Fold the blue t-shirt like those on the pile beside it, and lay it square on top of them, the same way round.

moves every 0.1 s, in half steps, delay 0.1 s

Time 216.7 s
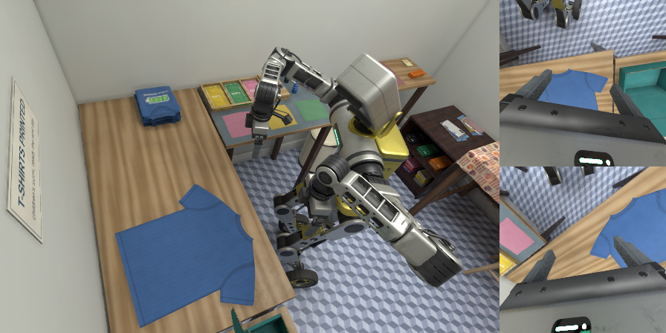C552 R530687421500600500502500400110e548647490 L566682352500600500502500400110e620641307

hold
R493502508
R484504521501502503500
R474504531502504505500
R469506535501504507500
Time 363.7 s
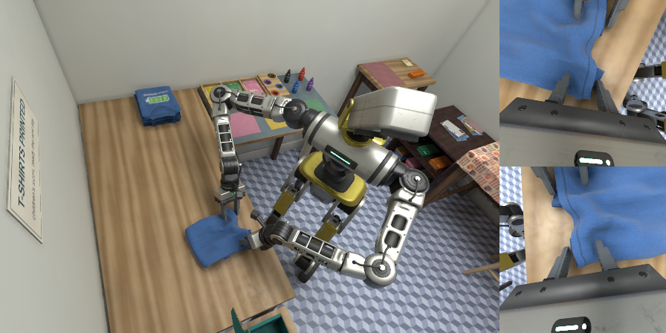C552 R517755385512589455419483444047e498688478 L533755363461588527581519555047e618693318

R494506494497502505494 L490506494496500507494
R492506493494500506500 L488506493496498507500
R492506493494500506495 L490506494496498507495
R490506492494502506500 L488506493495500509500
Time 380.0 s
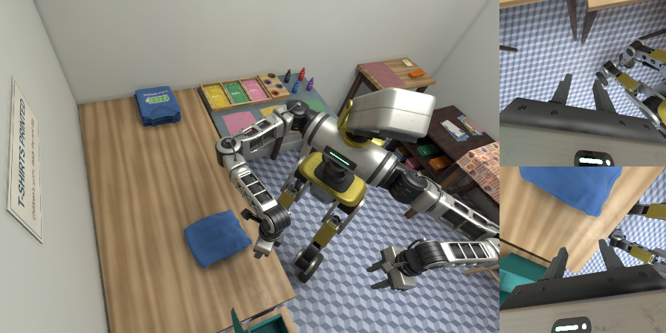C552 R541726344499600506535495593059e509681404 L626717320474597500499500600040e710674334

R510502483502520497500
R509502484502520497500
R510502487500518496504
R510500487500516496500
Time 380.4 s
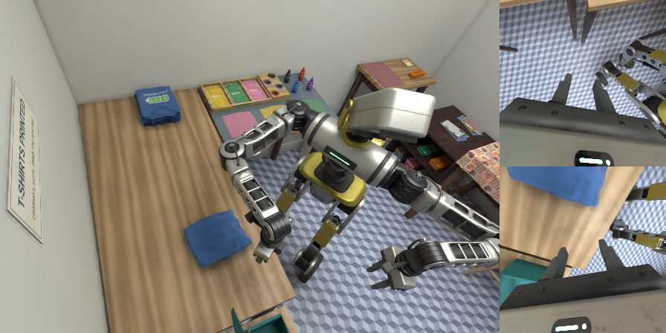C552 R543726340503600508550492586059e512681400 L626717320474597500499500600040e710674334

R509500489502516497500
R506502494501510498497
hold
R500500500
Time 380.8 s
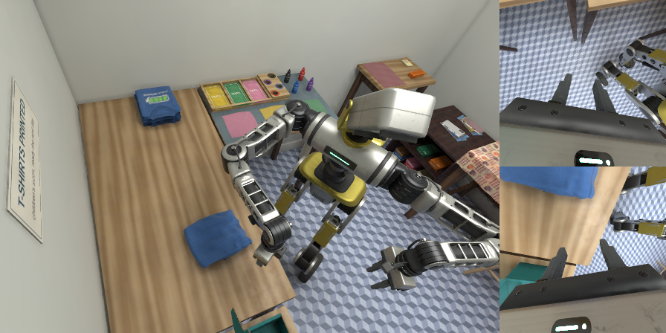C552 R545727338506599508558490580060e513682399 L626717320474597500499500600040e710674334

hold
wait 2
B501500497
B501500491
B500500481
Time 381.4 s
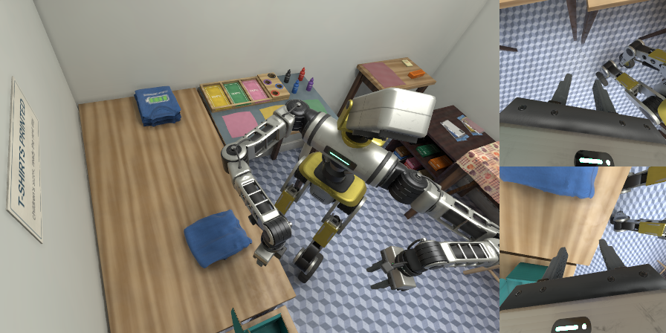C552 R545726338506599508559490580060e513682399 L626717320474597500499500600040e710674333

B499500470
R497500501 B500500460
R497500501 L497500501 B500500452
B500500444
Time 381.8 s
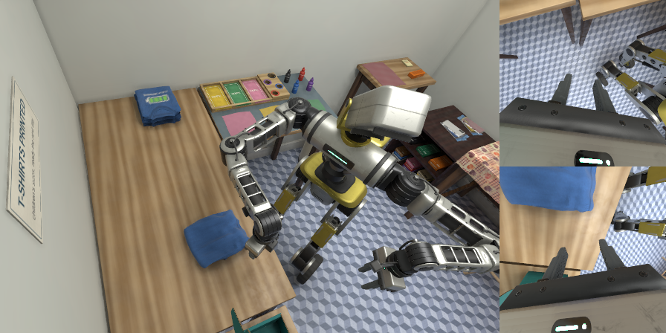C552 R538726344506600508565490575060e511682408 L617717320474597502507500600040e702674326

B500500437
R499500502 L500500500 B500500431
B500500427
B500500423
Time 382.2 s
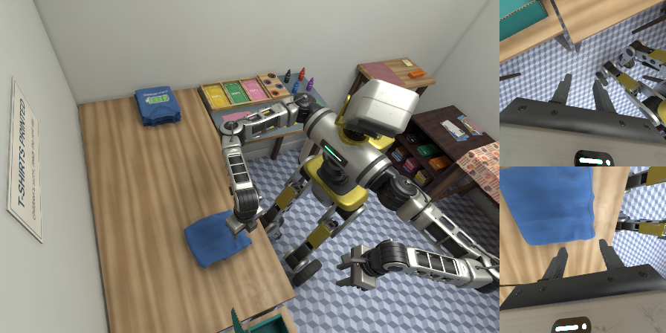C552 R524727360508599506578490562060e510682428 L597717321475597507526500597040e682674312

B500500420
B500500419
B500500420
B500500422
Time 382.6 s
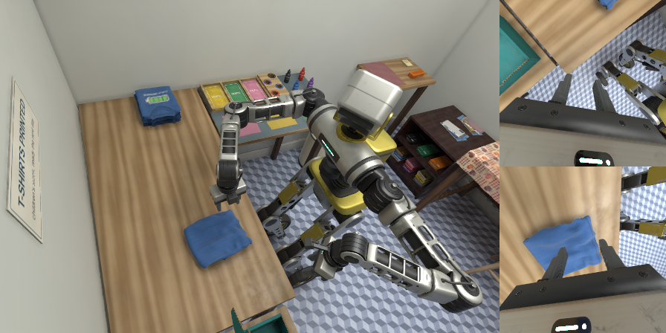C552 R511727385509599504590490542060e513682453 L573717329478597513548500588040e653674300

B500500425
B500500430
B500500435
B500500442
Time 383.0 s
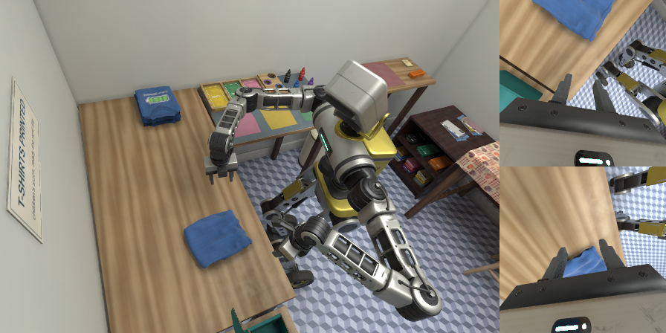C552 R505727410510599502597490520060e522682476 L552717342481597517567500575040e623674295

B500500450
R501500498 B500500458
B500500467
B500500477
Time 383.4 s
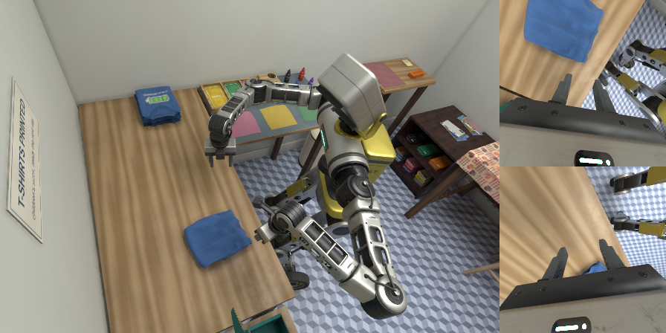C552 R504727427510599500599490505060e531682490 L540717353484597520577500563040e603674295

L501500498 B500500488
R499500497 B503500496
L501500498 B514500500
B529500501
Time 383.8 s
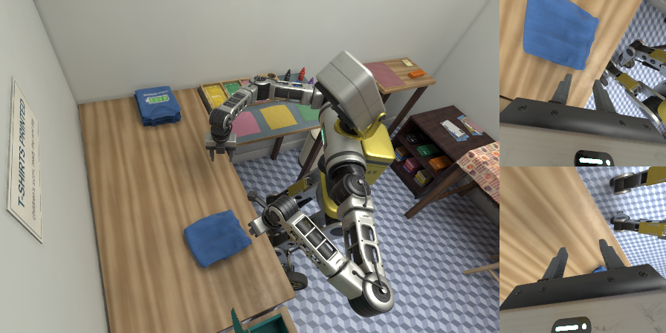C552 R504727432510599500599490500060e534682494 L537717356485597521580500560040e597674296

B543500500
B553500500
B557500500
B554500500
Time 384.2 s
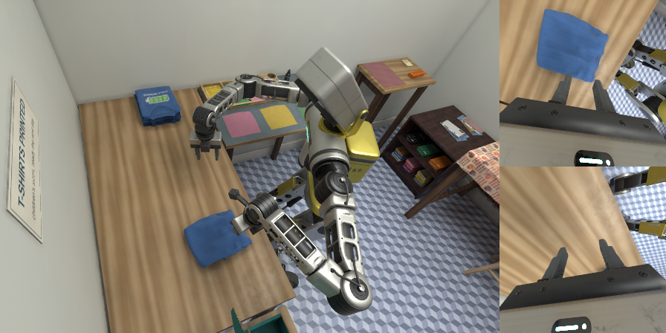C552 R487727433510600500600490500060e517682494 L520717357485597521580500560040e581674297

B546500500
B534500500
B518500500
B505500504
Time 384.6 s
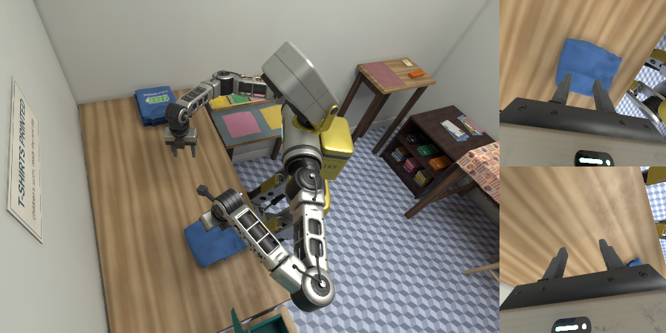C552 R466727434510599500599490500060e497682495 L499717358485597521580499560040e560674298

B498500513
R503498499 B498500527
L501500498 B500500541
R499500497 B501500553
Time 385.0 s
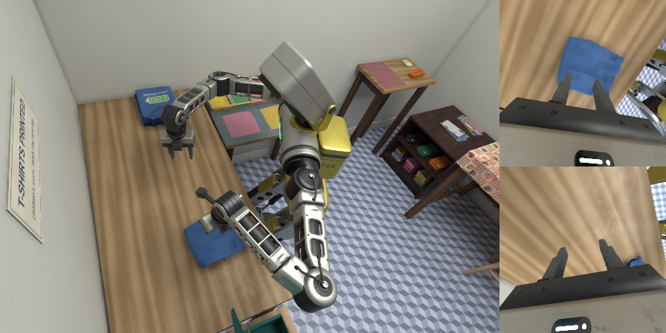C552 R465727429510599500599490504060e493682492 L501717355484597520578500563040e564674297

L501500498 B501500562
B500500569
B500500573
B500500574
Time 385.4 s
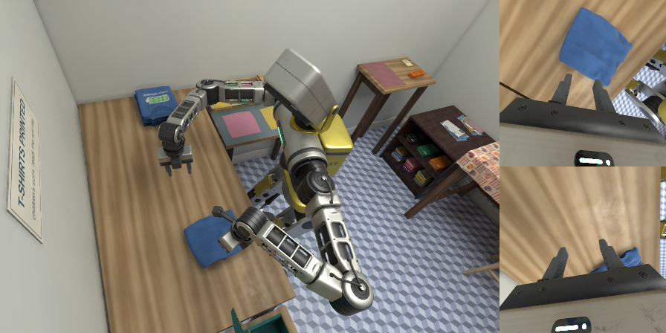C552 R466727412510599502598490519060e483682475 L513717344481597517567500574040e588674297

B500500572
B500500568
B500500560
B500500550
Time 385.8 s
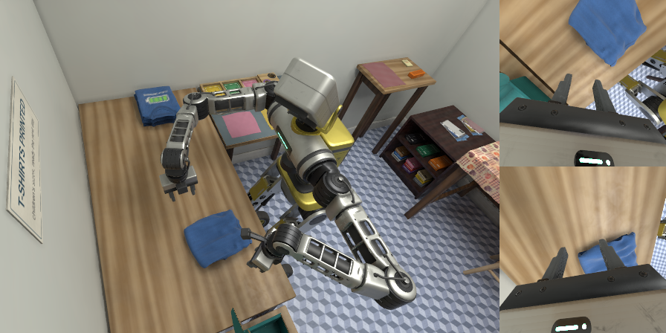C552 R473727385509599504590490542060e475682454 L536717330477597512547500588040e616674302

B500500538
B500500525
R499500502 L499500502 B500500511
L497500501
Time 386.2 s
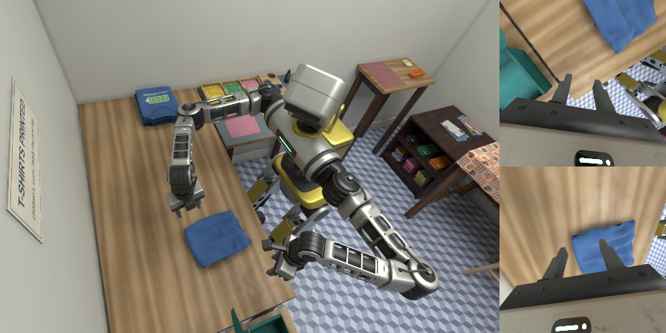C552 R479727372508599506584490553060e472682441 L548717326476597510536500593040e631674308

hold
hold
R500500500
hold
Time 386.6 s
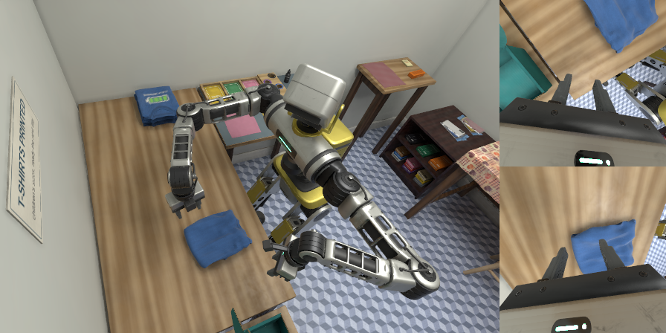C552 R479726372508599505584490553060e472682441 L548717326476597509536500593040e631674308

hold
R505508482
R510516465
R513520457
R513520459501500498505
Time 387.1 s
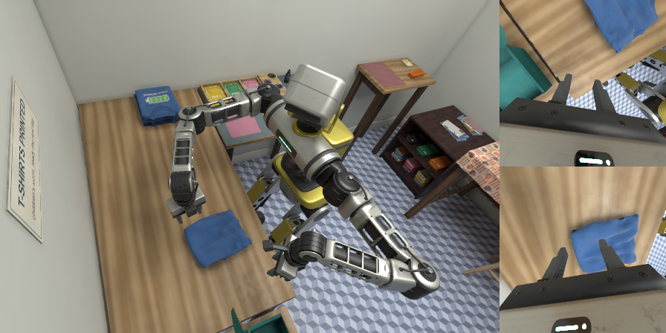C552 R481729367509599505584490553060e474682437 L548717326476597509536500593040e631674308

R512522461
R511522463500502500496
R511524467
R511524472
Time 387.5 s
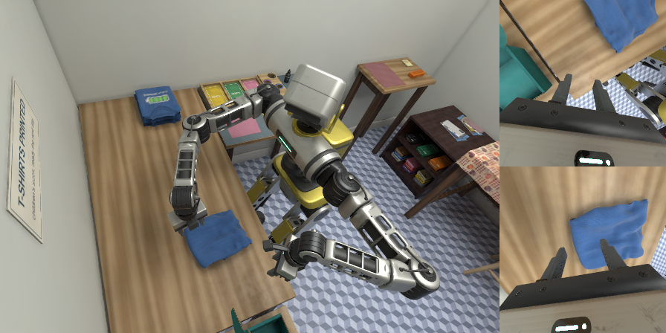C552 R483733359510599506584489553061e479684429 L548717326476597509536500593040e631674308

R509524475500500500500
R507526479
R507526483
R505526487
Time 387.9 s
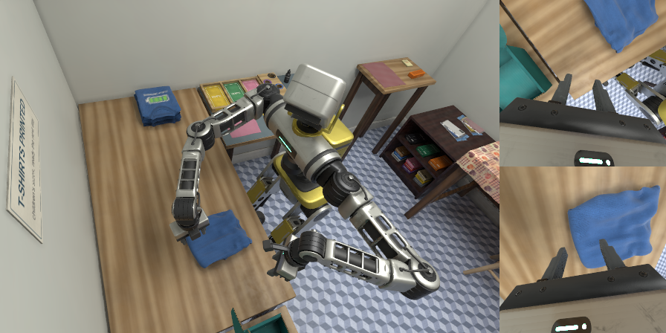C552 R485739354510599507584488552061e483685423 L548717326476597509536500593040e631674308

R503526490501500498504
R505530491
R504534493
R503534495499500502497
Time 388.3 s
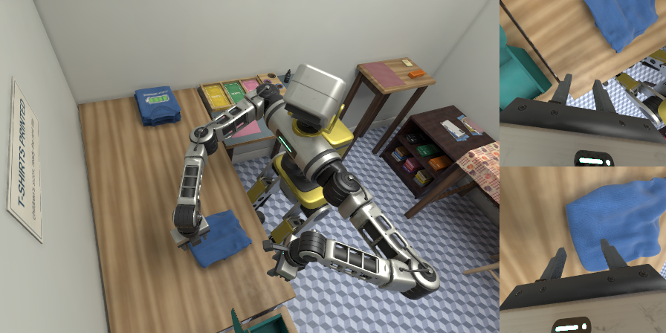C552 R486745352511599507584487552065e486688420 L548717326476597509536500593040e631674308

R502532497
R501530498
R501526498
R501520498
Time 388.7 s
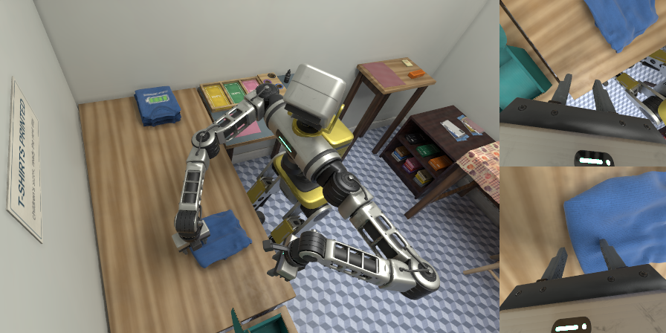C552 R487752351510599507584488552062e488691419 L548717326476597509536500593040e631674308

R500516500
R498512499
R499510497
R501508498
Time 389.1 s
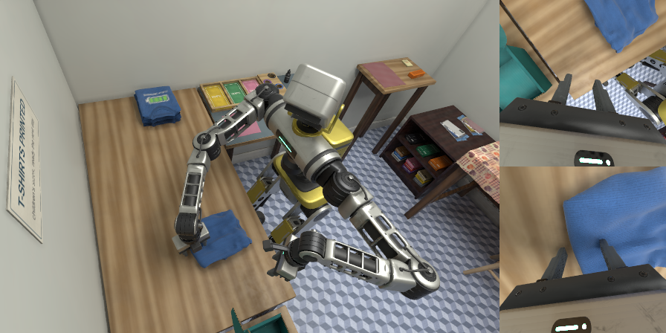C552 R487755351510599507584488553062e489693419 L548717326476597509536500593040e631674308

R500506500
R500506500
R500506500
R500506500
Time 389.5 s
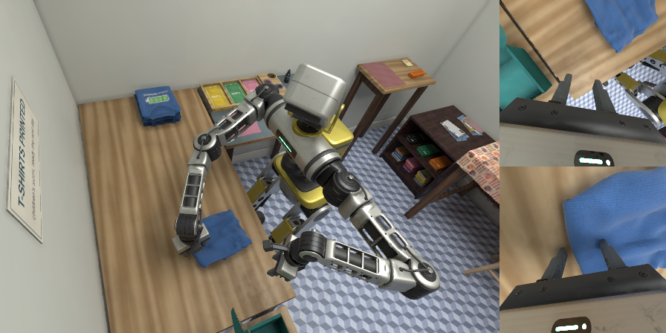C552 R487756351510599507584488553062e490693418 L548717326476597509536500593040e631674308

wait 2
R502506501501500498503
R505506503501500498494
R507506504501500498500
R505506503501500498496
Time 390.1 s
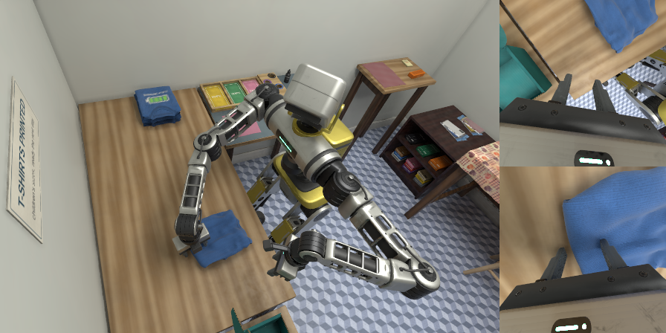C552 R487756351511599507584487553056e490693418 L548717326476597509536500593040e631674308

R507506504502500497500
R505506503502500497495
R507506504502500497500
R507506504502500497493
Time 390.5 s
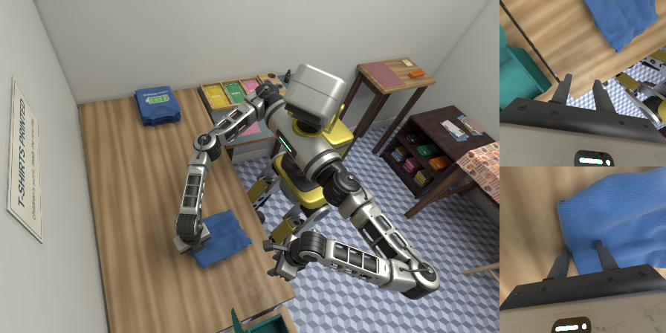C552 R488756352512599508584486552048e490694419 L548717326476597509536500593040e631674308

R509506505503500495500
R506506506503500495496
R508506507503500495500
R508506507503500495495
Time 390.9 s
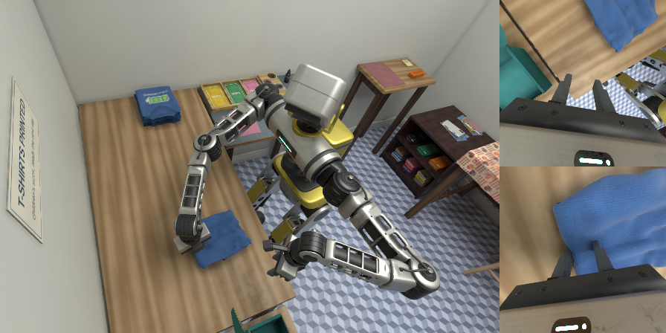C552 R489756352515598509583483552038e490694418 L548717326476597509536500593040e631674308

R509506505505500496500
R507506504505500496495
R509506505504500493500
R506506506504500493495
